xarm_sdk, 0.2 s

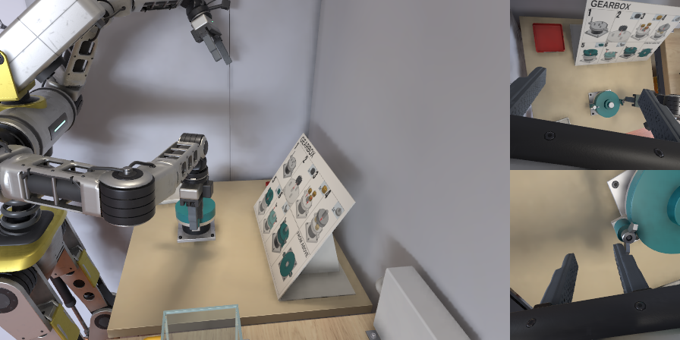R 428 -67 109, 0 0 -100, 25 97 0, 44. L 519 241 475, 45 -36 -81, -32 -92 24, 110. Base. Camera 455 -898 655, 13 89 -43, 99 -14 3
right.set_servo_cartesian([427.8, -66.6, 109.5, -179.8, 0.0, 165.5])
right.set_gripper_position(337)
left.set_servo_cartesian([519.3, 240.6, 474.6, 163.9, -32.1, -10.2])
left.set_gripper_position(850)
base.move(0.0, 0.0, 0.0)

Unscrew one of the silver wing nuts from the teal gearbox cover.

right.set_servo_cartesian([438.1, -52.0, 110.0, -179.8, 0.1, 165.4])
right.set_gripper_position(338)
left.set_servo_cartesian([519.2, 241.0, 474.2, 163.9, -32.1, -10.2])
